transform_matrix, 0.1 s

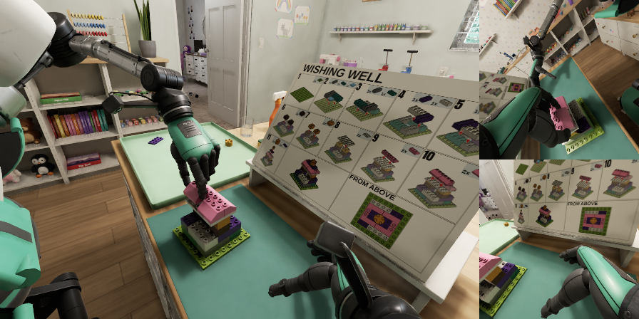R 462 -292 63, 0 70 -72, 100 0 0, 96, tips 15 -12 123, 21 106 124, 4 106 125, -13 107 122, -28 104 102. L 413 -68 129, 4 -4 -100, 7 100 -4, 28, tips 16 -17 124, 15 -75 126, 6 -45 63, -10 -43 57, -22 -42 52. Camera 222 -382 393, 63 62 -48, 72 -70 4
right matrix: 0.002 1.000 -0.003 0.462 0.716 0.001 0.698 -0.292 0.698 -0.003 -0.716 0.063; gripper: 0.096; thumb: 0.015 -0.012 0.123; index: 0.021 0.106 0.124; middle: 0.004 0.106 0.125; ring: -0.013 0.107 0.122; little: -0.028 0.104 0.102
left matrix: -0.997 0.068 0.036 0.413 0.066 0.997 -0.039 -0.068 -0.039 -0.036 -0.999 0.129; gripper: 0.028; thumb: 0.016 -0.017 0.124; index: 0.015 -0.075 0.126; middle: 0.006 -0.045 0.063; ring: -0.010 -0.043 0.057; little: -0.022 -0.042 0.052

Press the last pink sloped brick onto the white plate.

right matrix: 0.002 1.000 -0.003 0.463 0.716 0.001 0.698 -0.292 0.698 -0.004 -0.716 0.063
left matrix: -0.997 0.067 0.036 0.414 0.066 0.997 -0.039 -0.068 -0.038 -0.037 -0.999 0.127; gripper: 0.013; thumb: 0.016 -0.025 0.123; index: 0.015 -0.067 0.125
